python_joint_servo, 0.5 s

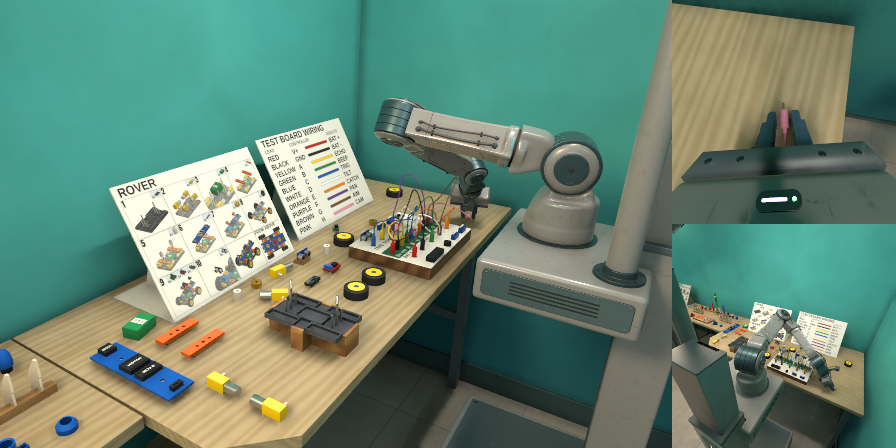R joints -11 81 -63 127 -45 -40 -64, 367 -381 19, 14 -57 -81, -97 -26 1, 21. Torso joints 531. Base. Camera -73 1168 609, 47 -80 -38, -85 -52 2
arm.servo_j([-0.194, 1.413, -1.098, 2.218, -0.780, -0.696, -1.124])
arm.gripper.move(0.021)
torso.move(0.531)
base.move(0.000, 0.000, 0.000)

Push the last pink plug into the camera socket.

arm.servo_j([-0.194, 1.419, -1.092, 2.215, -0.771, -0.696, -1.126])
